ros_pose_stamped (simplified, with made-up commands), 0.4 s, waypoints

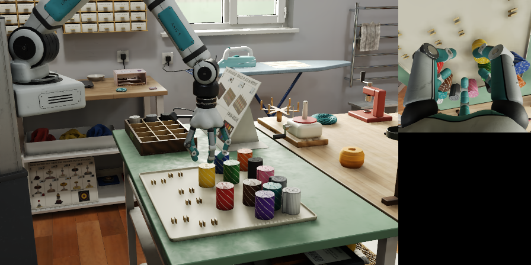R 430 -353 925, 0 1 -100, 100 -7 0, 62, tips 0 -39 146, 37 -12 147, 23 32 146, -23 32 146, -37 -12 146. Base. Camera -382 -1441 1396, 56 78 -28, 81 -59 -1
pose: {position: {x: 0.4305, y: -0.3535, z: 0.9251}, orientation: {x: -0.731, y: -0.682, z: -0.003, w: 0.002}}
gripper: {position: 0.0620}
thumb: {thumb_x: 0.0000, thumb_y: -0.0387, thumb_z: 0.1462}
index: {index_x: 0.0368, index_y: -0.0122, index_z: 0.1467}
middle: {middle_x: 0.0233, middle_y: 0.0317, middle_z: 0.1463}
ring: {ring_x: -0.0228, ring_y: 0.0316, ring_z: 0.1463}
little: {little_x: -0.0372, little_y: -0.0119, little_z: 0.1463}
base: {forward: 0.0000, left: 0.0000, turn_left: 0.000}

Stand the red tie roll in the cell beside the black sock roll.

pose: {position: {x: 0.4066, y: -0.4747, z: 0.9028}, orientation: {x: -0.765, y: -0.644, z: 0.000, w: 0.003}}
thumb: {thumb_x: 0.0000, thumb_y: -0.0382, thumb_z: 0.1461}
index: {index_x: 0.0365, index_y: -0.0122, index_z: 0.1466}
middle: {middle_x: 0.0229, middle_y: 0.0312, middle_z: 0.1462}
ring: {ring_x: -0.0228, ring_y: 0.0312, ring_z: 0.1462}
little: {little_x: -0.0368, little_y: -0.0119, little_z: 0.1462}
base: {forward: -0.0001, left: 0.0001, turn_left: 0.000}
